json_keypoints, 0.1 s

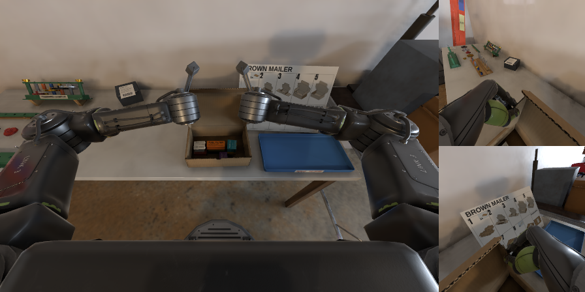R 542 -116 923, 59 28 -76, 43 -90 0, 0, tips 18 38 124, 22 53 126, 4 48 124, -12 47 120, -27 49 109. L 532 132 923, 60 -22 -77, -35 -94 0, 0, tips 18 -40 124, 21 -54 127, 4 -51 124, -12 -48 120, -28 -49 110. Base. Head 0 55. Camera 95 0 1300, 57 0 -82, 0 -100 0
{"right": {"points": [471.4, -149.2, 1014.7, 537.5, -107.0, 923.3, 546.0, -125.0, 923.3], "thumb": [18.4, 38.0, 123.7], "index": [22.4, 53.1, 126.5], "middle": [4.0, 47.8, 124.1], "ring": [-11.7, 47.3, 120.2], "little": [-27.4, 49.3, 109.3]}, "left": {"points": [459.6, 159.0, 1015.2, 528.6, 122.9, 923.3, 535.6, 141.6, 923.4], "thumb": [17.5, -39.7, 124.1], "index": [21.5, -54.1, 126.7], "middle": [4.0, -50.8, 123.9], "ring": [-12.3, -48.3, 120.2], "little": [-27.5, -49.0, 109.6]}, "base": [0.0, 0.0, 0.000], "head": [0.001, 0.960]}

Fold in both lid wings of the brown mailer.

{"right": {"points": [469.4, -145.8, 1014.5, 534.9, -102.1, 923.4, 543.8, -120.1, 923.4], "thumb": [14.8, 59.6, 114.2], "index": [19.0, 34.4, 118.4], "middle": [4.2, 45.4, 122.9], "ring": [-11.7, 47.9, 120.2], "little": [-27.5, 49.2, 109.3]}, "left": {"points": [457.9, 155.9, 1015.0, 526.2, 118.0, 923.3, 533.6, 136.6, 923.4], "thumb": [15.0, -60.6, 115.1], "index": [18.9, -32.1, 117.7], "middle": [4.3, -50.2, 123.2], "ring": [-12.2, -48.3, 120.2], "little": [-27.6, -49.0, 109.6]}, "base": [-0.1, 0.0, 0.000], "head": [0.000, 0.959]}
